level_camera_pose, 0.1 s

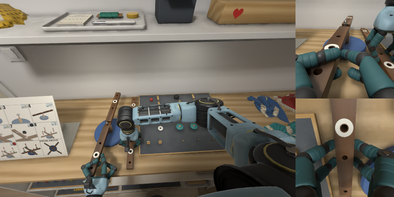R -85 611 276, 0 100 0, -100 0 -3, 23, tips 18 -20 130, 19 19 131, -19 20 131, -19 -19 130. L -197 553 186, -7 4 100, 100 -1 7, 0, tips 1 0 132, 19 -13 105, -19 -13 105, -19 13 105. Base. Head -24 46. Camera 625, 0 72 70, 100 0 0
R479653319500600500400500497023t500500500i500500500m500500500r500500500 L451638296493504600600499507000t500500500i500500500m500500500r500500500 B500500500 E500500

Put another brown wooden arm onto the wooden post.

R479651319500600500400500497008t500529485i500457470m500458472r500543472 L451638296493505600600500507000t500499499i500500501
